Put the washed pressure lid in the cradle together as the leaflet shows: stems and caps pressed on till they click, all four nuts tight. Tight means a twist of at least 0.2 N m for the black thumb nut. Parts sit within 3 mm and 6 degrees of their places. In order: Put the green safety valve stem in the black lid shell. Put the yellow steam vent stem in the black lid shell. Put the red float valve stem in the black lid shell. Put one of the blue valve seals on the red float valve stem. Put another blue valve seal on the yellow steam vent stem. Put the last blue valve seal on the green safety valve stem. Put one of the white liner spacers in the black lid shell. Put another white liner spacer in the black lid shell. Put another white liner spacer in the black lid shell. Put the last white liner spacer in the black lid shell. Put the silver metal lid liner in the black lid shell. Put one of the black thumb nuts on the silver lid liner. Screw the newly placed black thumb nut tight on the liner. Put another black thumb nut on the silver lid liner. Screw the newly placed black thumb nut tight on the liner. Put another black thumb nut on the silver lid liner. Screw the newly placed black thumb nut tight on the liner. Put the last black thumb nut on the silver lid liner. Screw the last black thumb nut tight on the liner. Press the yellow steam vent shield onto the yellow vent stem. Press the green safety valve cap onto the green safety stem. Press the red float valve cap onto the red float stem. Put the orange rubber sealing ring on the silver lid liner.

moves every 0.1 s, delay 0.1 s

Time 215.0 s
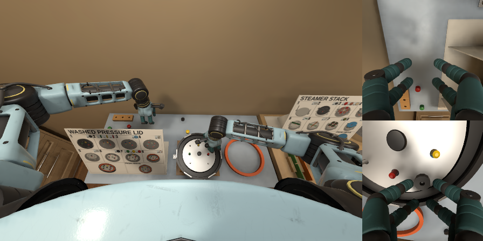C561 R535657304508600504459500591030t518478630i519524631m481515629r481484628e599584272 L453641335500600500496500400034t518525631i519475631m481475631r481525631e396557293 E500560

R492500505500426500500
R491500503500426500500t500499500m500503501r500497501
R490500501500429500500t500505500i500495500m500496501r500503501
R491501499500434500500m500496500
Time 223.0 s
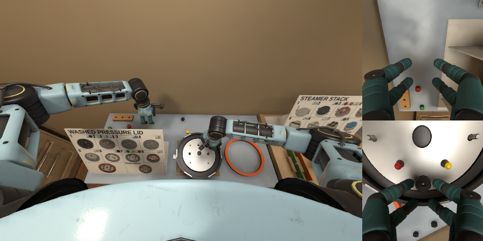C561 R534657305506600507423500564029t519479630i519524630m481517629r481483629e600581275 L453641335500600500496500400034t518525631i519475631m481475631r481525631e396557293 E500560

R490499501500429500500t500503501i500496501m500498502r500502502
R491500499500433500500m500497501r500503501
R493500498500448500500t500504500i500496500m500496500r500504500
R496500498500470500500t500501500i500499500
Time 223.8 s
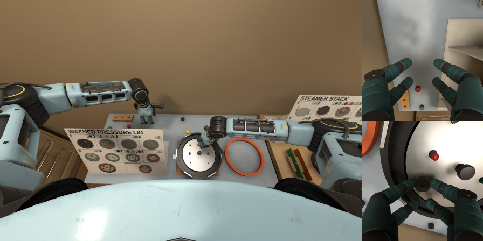C561 R529657306497600508409500458021t519482630i519518631m481509628r481491628e599576279 L453641335500600500496500400034t518525631i519475631m481475631r481525631e396557293 E500560

R501499500500511500500t500516494i500475489m500487493r500513493e499499501
R503499500500530500500t500519492i500471485m500483490r500517490
R507499500500549500500t500522490i500468482m500480487r500520487
R509499499500563500500t500522489i500466481m500479486r500521486
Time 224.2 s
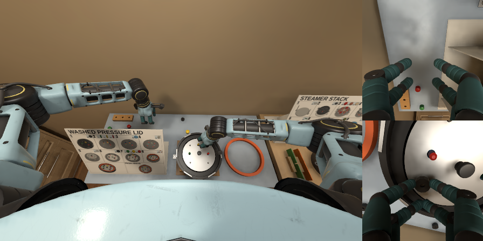C561 R530658306498600508405500470019t519482630i519518630m481505626r481495627e599577278 L453641335500600500496500400034t518525631i519475631m481475631r481525631e396557293 E500560

R510499498500570500500t500524489i500465480m500477485r500523485
R511499495500573500500e500512491
R511499493500574499500e499511492
R510499492500574499500
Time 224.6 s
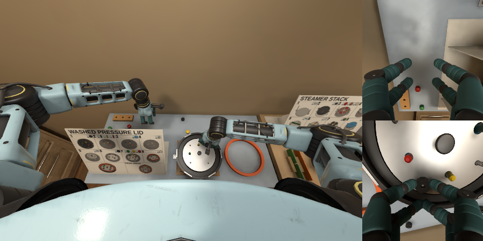C561 R533658305504600507412500547018t519484629i519518630m481505626r481495626e600581275 L453641335500600500496500400034t518525631i519475631m481475631r481525631e396557293 E500560

R508500490500574499500t499520490i500465480m500479486r500522486
R506500489500574499500t499519491i500466481m500480487r500520487
R505500488500571500500t500510496i500481492m500489494r500511494
R503500488500566500500t501500500i500501500m500499500r500501500e498511489
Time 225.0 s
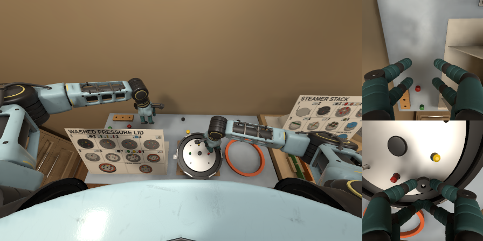C561 R536657302508600501482500598018t519485629i519518631m481505626r481495626e600586271 L454641335500600500496500400034t518525631i519475631m481475631r481525631e397557292 E500560

R503499491t500498500i500502500m500502500r500498500
R503498497500501499500t500496500i500503500m500504500r500496500
R503498503500463500500t499495500i500503499m500509501r500491501
R501498508500440500500t499493501i500503500m500512503r500488503
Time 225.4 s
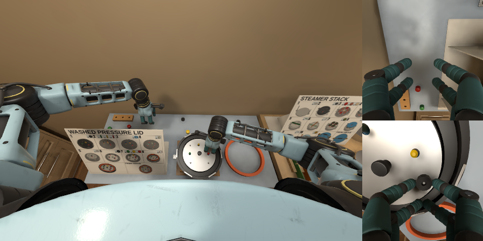C561 R536657300508600497534500594025t519482630i519523631m481508627r481492627e599588268 L453641335500600500496500400034t518525631i519475631m481475631r481525631e396557292 E500560

R498499510500430500500t499497501i500502500m500511503r500489503
R496499509500427500500t500499501i500499500m500509503r500492503e501485514
R494500508500427500500r500495502e501485514
R493499507500427500500r500496501e500485514
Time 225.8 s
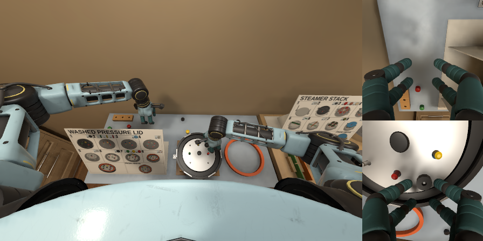C561 R535657303508600504458500591033t518477631i519525631m481520630r481480630e599584272 L453641335500600500496500400034t518525631i519475631m481475631r481525631e396557293 E500560

R491499505500427500500
R490499503500426500500m500501500
R490500501500429500500t500505500i500495500m500495500r500505500
R490501499500433500500m500495500r500505500
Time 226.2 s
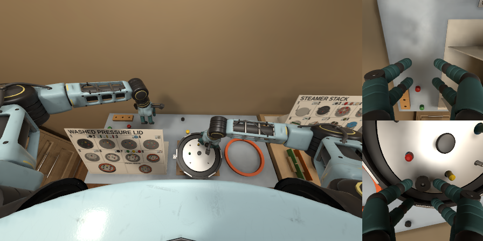C561 R532657306502600508403500525031t519477631i519524631m481523631r481477631e600579276 L453641335500600500496500400034t518525631i519475631m481475631r481525631e396557293 E500560

R494501498500459500500t500505500i500495500r500505500
R500501499500499500500t500499500i500495500m500496500r500504500
R505500500500537500500t500504498i500494498m500494498r500506498e499505497
R509500499500560500500t500514495i500481492m500481492r500519492e499509494
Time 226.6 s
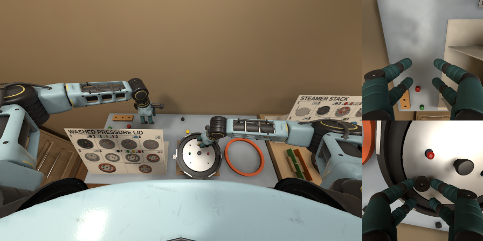C561 R530657306498600508404500473023t519480631i519519631m481518631r481482631e599577278 L453641335500600500496500400034t518525631i519475631m481475631r481525631e396557293 E500560

R510500497500570500500t500523489i500469483m500470483r500530483e499511492
R510500495500573500500t500525488i500466480m500472482r500528482
R510500493500573500500i500465480m500478486r500523486
R508500491500573499500i500464479r500522486
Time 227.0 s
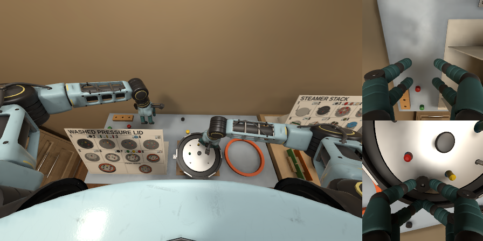C561 R533658305504600507412500548019t519483630i519518630m481505626r481495626e600581275 L453641335500600500496500400034t518525631i519475631m481475631r481525631e396557292 E500560

R507500490500574499500
R505500489500574499500t500523489e497513490
R503500488500571500500t500512496i500480492m500488494r500512494e498511490
R501500488500566500500t499500500i500501500m500500499r500501500
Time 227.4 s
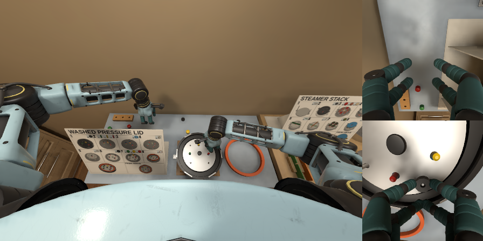C561 R535658303508600502471500596018t519483630i519518630m481505626r481495626e599586271 L453641335500600500496500400034t518525631i519475631m481475631r481525631e396557292 E500560

Rt500498500i500502500m500502500r500498500
R502499497500501500500t500496500i500503500m500504500r500496500
R502498503500463500500t500496500i500503500m500503500r500496500
R501498507500440500500t500499500
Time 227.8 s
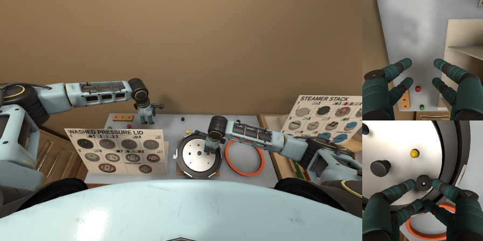C561 R535658300508600497533500594025t519481630i519522631m481508627r481492627e599588268 L453641335500600500496500400034t518525631i519475631m481475631r481525631e396557293 E500560

R498498509500430500500i500501499
R496499509500427500500e501485514
R494499508500427500500e501485514
R493500507500427500500t500499500i500499500m500507502r500493502e500485514
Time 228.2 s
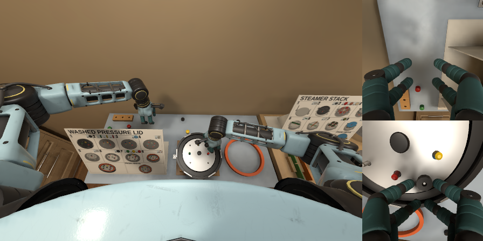C561 R535657303508600503458500591028t519480630i519524631m481510627r481490627e599584272 L453641335500600500496500400034t518525631i519475631m481475631r481525631e396557293 E500560

R491500506500427500500t500498501m500510503r500490503
R490499504500426500500t500498501m500510503r500490503
R490499501500429500500t500503501i500496501m500502503r500498503
R490500499500433500500
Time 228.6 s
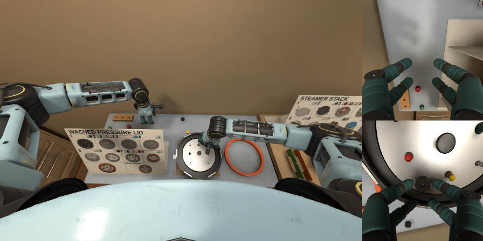C561 R533657306503600508407500536029t519478631i519523630m481517629r481483629e599579276 L453641335500600500496500400034t518525631i519475631m481475631r481525631e396557293 E500560

R492501497500448500500t500504500i500496500
R495501498500470500500t500503499i500497499m500498499r500503499
Rt500510496i500488495m500488495r500513494
R499500499500497500500t500515494i500481492m500481491r500520491
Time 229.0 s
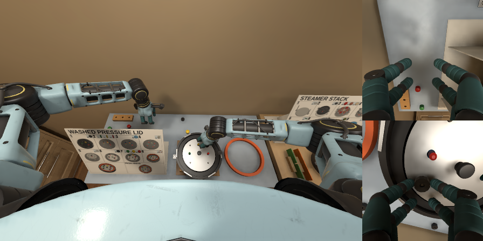C561 R529658306497600508407500463024t519480632i519519631m481517631r481482632e599577279 L453641335500600500496500400034t518525631i519475631m481475631r481525631e396557293 E500560

R499499499t500516493i500478490m500480490r500520490
Rt500516493i500477490
Rt500515494i500478490m500489495r500511494
R500499499500511500500t500521491i500469484m500481489r500518489
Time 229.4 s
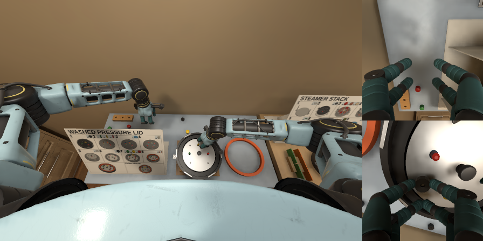C561 R529658306497600508409501458020t519482630i519518630m481506626r481495626e599577279 L453641335500600500496500400034t518525631i519475631m481475631r481525631e396557293 E500560

R503499500500530500500t500523489i500467482m500480487r500520487e500503498
R506499499500550500500t500524489i500466481m500478486r500522486
R509499498500563500500
R510500496501570500500
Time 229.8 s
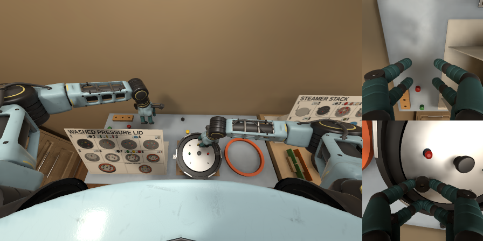C561 R530658306499600508401500486019t519482630i519517630m481505626r481495626e599578278 L453641335500600500496500400034t518525631i519475631m481475631r481525631e396557292 E500560

R510500494500573500500
R509500492500574500500e499512491
R508500491500574500500
R506499490500574499500
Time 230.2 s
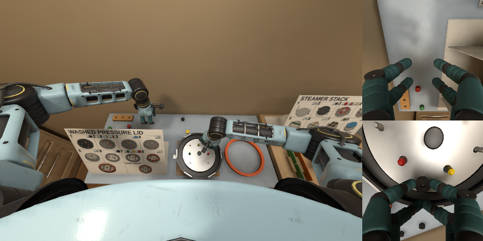C561 R534658305505600506424500566019t519483630i519518630m481505626r481495626e599582274 L453641335500600500496500400034t518525631i519475631m481475631r481525631e396557292 E500560

R504499489500574499500
R502499488500571499500t500512496i500481492m500488494r500512494
R501499489500566500500t499500500i500499500m500499500r500499500e498511489
R501498492500541500500t500498500i500502500m500502500r500498500
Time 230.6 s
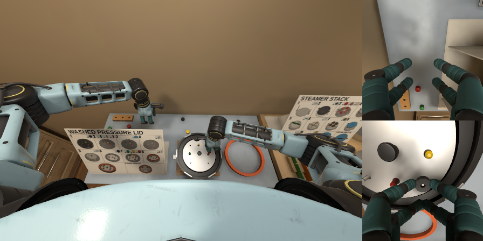C561 R535658301509600499503500600019t519483630i519518630m481505626r481495626e599587270 L453641335500600500496500400034t518525631i519475631m481475631r481525631e396557292 E500560

R502498498500501500500t500496500i500503500m500504500r500496500
R502498504500463500500t500496500i500503500m500504500
R501498508500440500500t500498500i500501499
R499499509500430500500
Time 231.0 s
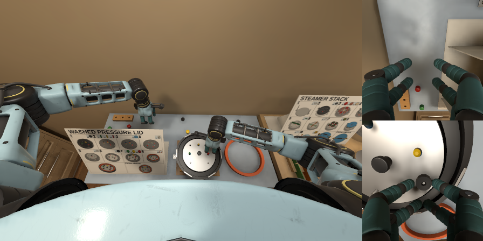C561 R535657301508600498520500598027t519479630i519522631m481509627r481491627e598588269 L453641335500600500496500400034t518525631i519475631m481475631r481525631e396557293 E500560

R497500509500427500500i500499500m500506502r500493502e502485514
R495500508500427500500i500499500m500506501e502485513
R493500507500427500500t500499500m500507502r500492502e501485513
R491500505500427500500i500501500m500507502r500493502e500486512
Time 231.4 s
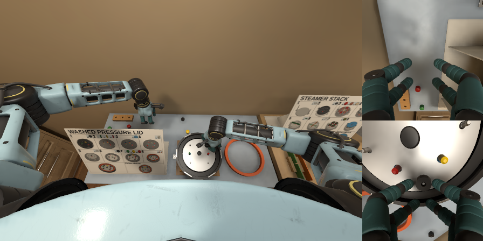C561 R535657304507600505439500579028t519478630i519522631m481514628r481486628e599583273 L453641335500600500496500400034t518525631i519475631m481475631r481525631e396557293 E500560

R490499503500426500500m500506502r500494502
R490500501500429500500t500503501i500496501m500500502r500501502
R490501499500433500500r500502502
R494501498500459500500t500504501m500497501r500503501
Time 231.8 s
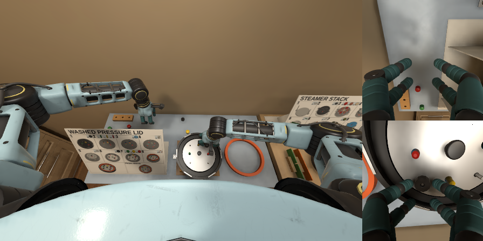C561 R531657306501600509400500503028t519478631i519522631m481520630r481480630e599578277 L453641335500600500496500400034t518525631i519475631m481475631r481525631e396557293 E500560

R500501499500500500500t500501500m500499500r500501500
R505500500500537500500t500510496i500486494m500487495r500514494
R508500499500560500500t500519491i500472486m500474487r500526486
R510499497500569500500t500525488i500464479m500468481r500533480e500511492
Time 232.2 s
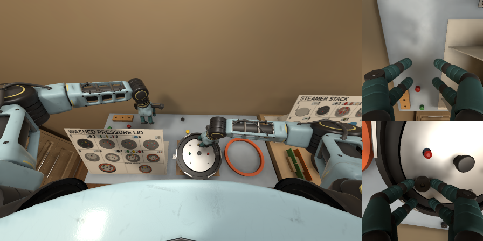C561 R530658306499600508402500479024t519480632i519520632m481517631r481483631e599578277 L453641335500600500496500400034t518525631i519475631m481475631r481525631e396557293 E500560

R510499495501573500500t500523489m500478486r500522486e500510491
R509498494501574500500t500523489i500464479m500478486r500522486e499511491
R508499492500574500500t500522490e499512490
R507499490500574500500
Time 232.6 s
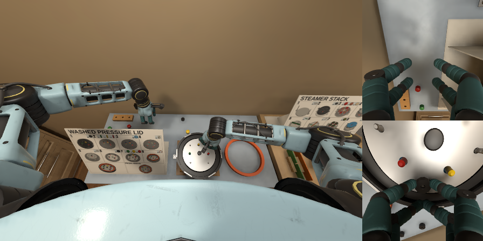C561 R534658305506600507425500566018t519484630i519518631m481506626r481496626e599582274 L453641335500600500496500400034t518525631i519475631m481475631r481525631e396557293 E500560

R506499489500573500500
R504499488500571500500t500511496i500480492m500488494r500511494
R502499488500566500500t500499500i500499500m500499500r500499500
Rt500498500i500502500m500502500r500498500
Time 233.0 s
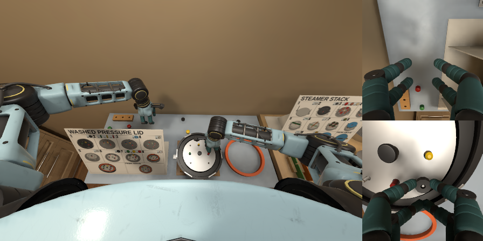C561 R535658302508600501492500600018t519484630i519518631m481506626r481496626e599587270 L453641335500600500496500400034t518525631i519475631m481475631r481525631e396557292 E500560

R503498497499501499500t500496500i500503499m500504500r500496500 L501499498
R503498503500463500500t500496500i500502499m500504500e502490510
R501498507500440500500
R498499509500430500500t500501500
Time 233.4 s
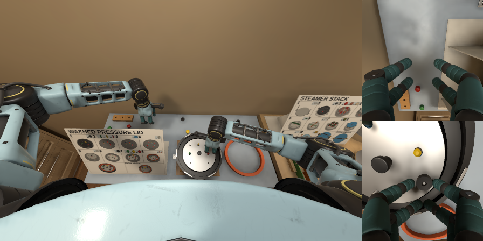C561 R535657301508600498520500598028t519480630i519523631m481509627r481492626e598588269 L453641335500600500496500400034t518525631i519475631m481475631r481525631e396557293 E500560

R496499509500427500500t500501500
R494499508500427500500
R493499507500427500500i500499500m500504501r500495501e500485513
R492499505500427500500t500498500m500508502r500491503
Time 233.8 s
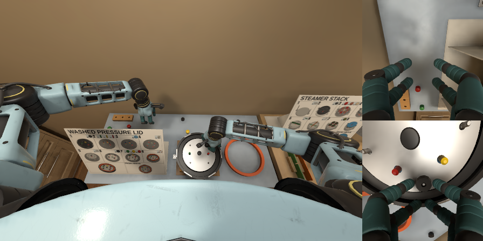C561 R534657304507600505439500579028t519480630i519523631m481511627r481491626e599583273 L453641335500600500496500400034t518525631i519475631m481475631r481525631e396557292 E500560

R491499504500426500500t499498501i500500501m500509503r500489504
R490500501500429500500t499502501i500496500m500503503r500496503
R490501499500433500500r500500502
R492501498500448500500t500504500i500495500
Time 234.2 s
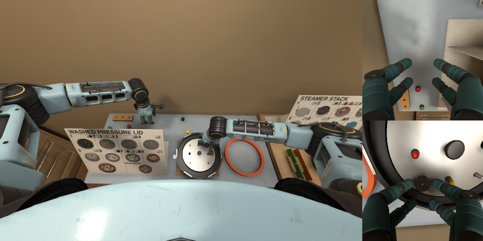C561 R531657306500600509400500503028t519479631i519522631m481519630r481481630e599579277 L453641335500600500496500400034t518525631i519475631m481475631r481525631e396557293 E500560

R496500499500470500500t500502499i500496499m500497499r500503499
R498499499t500511496i500484494m500485494r500514494
R499499499500497500500t500519491i500472486m500473486r500526486
Rt500523489i500467481m500472483r500528483
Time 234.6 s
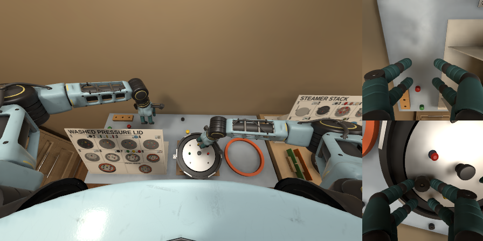C561 R529658306497600508409500459022t519481631i519519631m481513629r481487629e599577279 L453641335500600500496500400034t518525631i519475631m481475631r481525631e396557293 E500560

Rt500521490i500469483m500482489r500518489
R501499500500511500500t500523490i500466481m500480488r500521488
R503499501500530500500m500479487r500521487e500503498
R506499501500550500500i500466480
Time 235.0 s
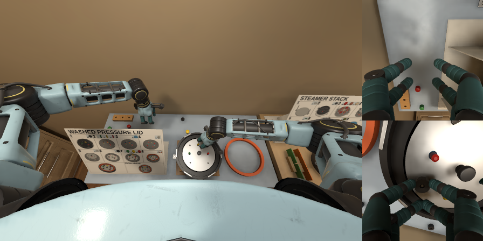C561 R529658306497600508408500460018t519483630i519517630m481505626r481495626e599577278 L453641335500600500496500400034t518525631i519475631m481475631r481525631e396557293 E500560

R509499500501564500500
R511499498501571499500
R512499496500574499500
R511500494500574500500e499511491
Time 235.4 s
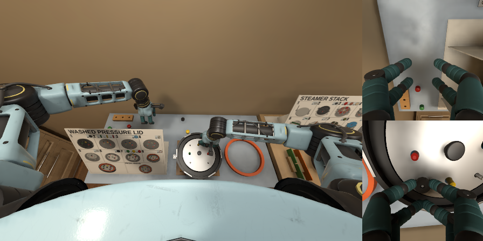C561 R532658306502600508404500526018t519483630i519517630m481505626r481495626e600580276 L453641335500600500496500400034t518525631i519475631m481475631r481525631e396557293 E500560

R510500492500574500500
R509499490500574500500
R507499488500574499500
R505499487500572499500t500511496i500481492m500489494r500511494
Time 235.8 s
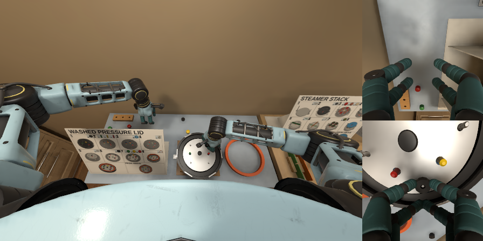C561 R535658304507600504450500586017t519484630i519517630m481505626r481495626e600584272 L453641335500600500496500400034t518525631i519475631m481475631r481525631e397557293 E500560

R503499487500567499500t500499500i500499500m500499500r500499500
Rt500498500i500501500m500502500r500498500
R504498496500501500500t500496500i500502499m500504500r500496500e501497502
R503498502500464500500t500496500i500501499m500504500e502490510
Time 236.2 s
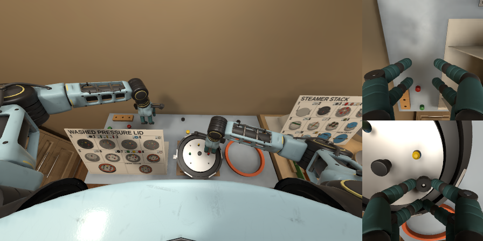C561 R535658300508600497534500594023t519482630i519521631m481507627r481493627e598589267 L453641335500600500496500400034t518525631i519475631m481475631r481525631e396557292 E500560

R502498507500440500500t500498500i500500499
R499499509499431500500t499500500
R496500510499427500500t500501500
R493500508500427500500
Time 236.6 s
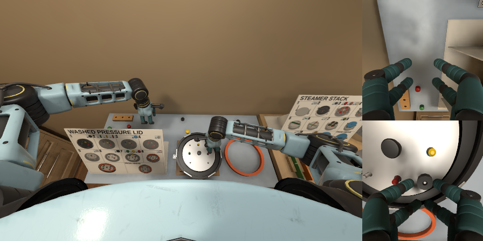C561 R536657302508600502479500598029t519479630i519524631m481510627r481490626e599585271 L453641335500600500496500400034t518525631i519475631m481475631r481525631e396557293 E500560

R492499507500426500500e500485514
R491499505500426500500t500499500i500499500m500507502r500492502
R491499503500426500500t500498501i500500501m500510503r500490504
R490500501500429500500t499502501i500497501m500505504r500494504
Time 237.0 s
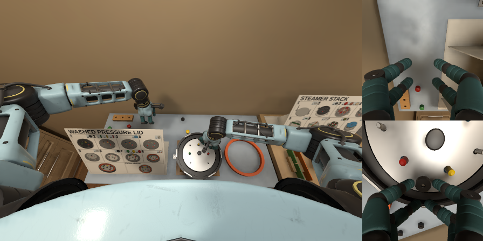C561 R533657305504600507411500545027t519480630i519523630m481512627r481489627e599581275 L453641335500600500496500400034t518525631i519475631m481475631r481525631e396557293 E500560

R491500499500434500500i500496501r500498503
R494500499500459500500t500504500i500495500r500502501
R500500500500500500500t500499500i500495500m500498501r500502501
R505500500500537500500t500506498i500490497m500491497r500508497e499505497
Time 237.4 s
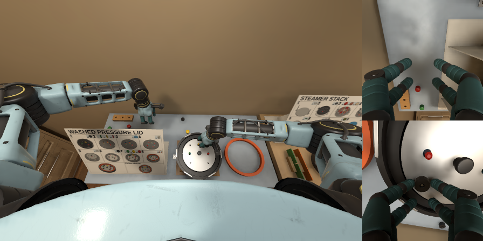C561 R530658306498600508404500471023t519480631i519520631m481517631r481483631e599577278 L453641335500600500496500400034t518525631i519475631m481475631r481525631e396557293 E500560

R508500500500560500500t500516494i500477490m500477489r500521490e499509494
R510500498501569500500t500524489i500466480m500468480r500531481e499511492
R510500496501573500500t500523488i500465479m500475483
R510500494501574500500t500523489i500466480m500478486r500522486
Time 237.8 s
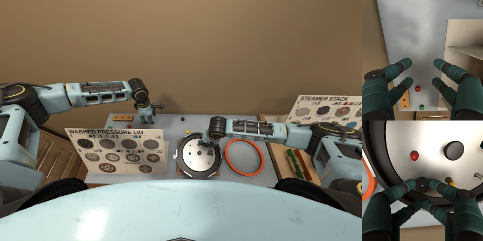C561 R532658306502600508401500516019t519482630i519517631m481505627r481494627e599580276 L453641335500600500496500400034t518525631i519475631m481475631r481525631e396557293 E500560

R509499492500574500500t500522490m500479487r500522487
R508499490500574500500i500465479m500478486r500522486
R506500489500574499500i500465480e497513489
R505500488500572499500t500511496i500481492m500488494r500512494e497512490
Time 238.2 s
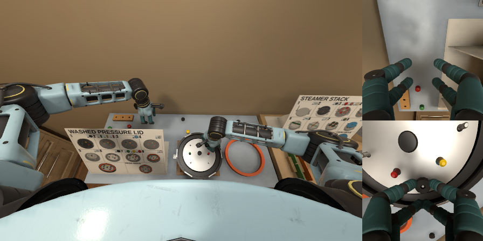C561 R535658303507600503460500592017t519484629i519517631m481505627r481495627e599585272 L453641335500600500496500400034t518525631i519475631m481475631r481525631e397557292 E500560

R503500488500567499500t500500499i500499500m500500499r500500499e497511490
Rt500498500i500502500m500502500r500498500
R505499497499501500500t500496500i500503500m500504500r500496500
R504499503499463500500t500496500i500502499m500504500r500496500
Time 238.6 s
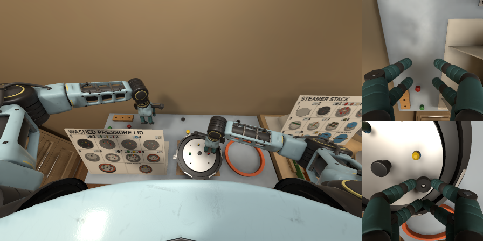C561 R535658300508600497535500594023t519483629i519521632m481507627r481493627e598589268 L453641335500600500496500400034t518525631i519475631m481475631r481525631e396557292 E500560

R502499507500440500500
R498499509500431500500t500501500
R495499509500428500500t500501500
R493499508500427500500e501485514
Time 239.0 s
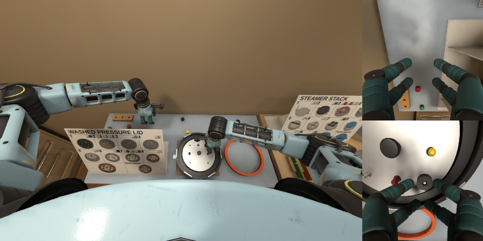C561 R536658302509600502479500598028t519479629i519524631m481510627r481489627e599586271 L453641335500600500496500400034t518525631i519475631m481475631r481525631e396557293 E500560

R493499507500426500500t500499501m500507502r500494502e501484514
R493499505500426500500t500498501m500508502r500492502e501485513
R491499503500426500500t499498501m500509503r500491503e501486511
R490500501500429500500t499503501i500496501m500502503r500498503e500487511
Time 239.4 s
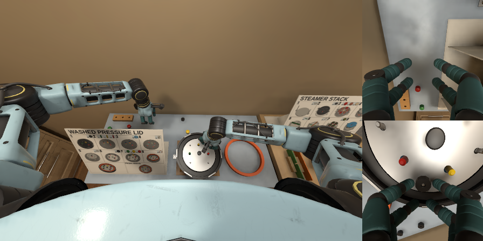C561 R534658305505600507416500555028t519480630i519523631m481513628r481486628e600581275 L453641335500600500496500400034t518525631i519475631m481475631r481525631e396557293 E500560

R490500499500434500500
R492500498500449500500t500504500i500496500
R495500498500470500500i500496499m500497499r500502499
R498500499500487500500t500509496i500488495m500488495r500511495
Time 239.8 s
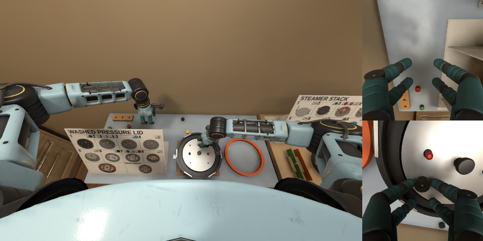C561 R530658306498600508405500468023t518481631i519520631m481517631r481482631e599577278 L453641335500600500496500400034t518525631i519475631m481475631r481525631e396557293 E500560

Rt500513494i500482492m500482492r500517492
R499499499t500513495i500481492m500484493r500516493
Rt500515494i500478490m500487494r500513494
Ri500477490
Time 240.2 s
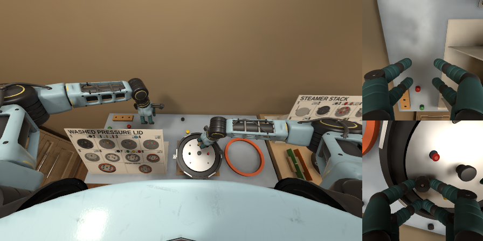C561 R529658306497600508409500458020t519482630i519518630m481506626r481493626e599576279 L453641335500600500496500400034t518525631i519475631m481475631r481525631e396557293 E500560

R499499499500501500500t500517493i500474488m500487493r500514493
R500499499500507500500t500522490i500468483m500481488r500520488
R501499499500516500500t499523489i500467481m500480486r500521487
R503499500500528500500t499525488i500466480m500478485r500522486
R505499500500537500500
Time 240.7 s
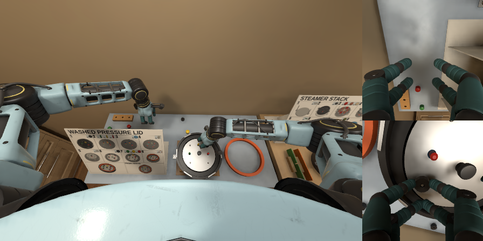C561 R529658306497600508406500465019t519482630i519517630m481505626r481495626e599577278 L453641335500600500496500400034t518525631i519475631m481475631r481525631e396557292 E500560

R506499500500544500500m500478486
R506499499500544500500t501524489
R505499499500536500500
R504499499500526500500
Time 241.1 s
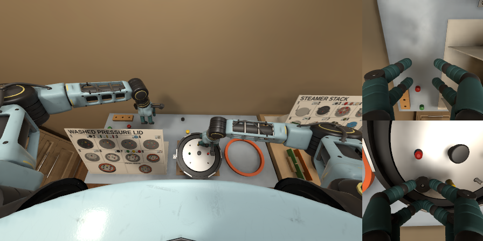C561 R531658306501600508401500512018t517483630i519517630m481505626r481495626e599580276 L453641335500600500496500400034t518525631i519475631m481475631r481525631e396557293 E500560

R500500499500500500500
hold
hold
hold
